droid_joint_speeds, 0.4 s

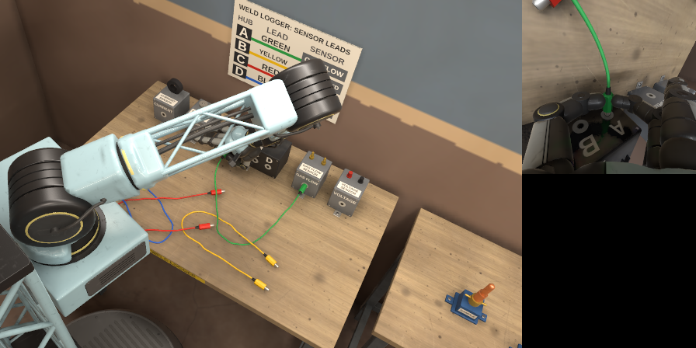R joints 27 71 34 100 0 25 -116, 677 144 43, -8 55 -83, -25 80 55, 8, tips 0 -18 157, 30 106 172, 0 13 159, -30 103 173. Torso joints 716. Base. Camera -102 -538 1227, 53 35 -77, 67 -73 13

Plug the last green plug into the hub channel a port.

[0.00, 0.00, 0.00, 0.00, 0.00, 0.00, 0.00, 1.00, 0.000, 0.000, 0.000, 0.000, 0.003, -0.002, 0.000, 0.000, 0.000, 0.000, 0.000, 0.000, 0.000, 0.001, 0.000, 0.001]
